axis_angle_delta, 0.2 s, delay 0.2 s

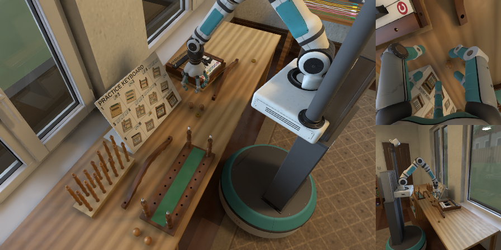R 527 165 112, 2 1 -100, -44 90 0, 82, tips 0 -56 146, 45 -15 147, 27 37 147, -27 37 147, -44 -14 147. Base. Camera -159 909 1017, 44 -45 -77, -71 -70 0

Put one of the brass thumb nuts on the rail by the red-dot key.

position: -8.6 6.5 -1.2; rotation: -0.02 0.04 1.00 33.3; gripper: 5.0; thumb: 0.0 1.7 0.0; index: -1.9 0.6 0.0; middle: -1.0 -1.4 0.0; ring: 1.0 -1.5 0.0; little: 1.8 0.5 0.0
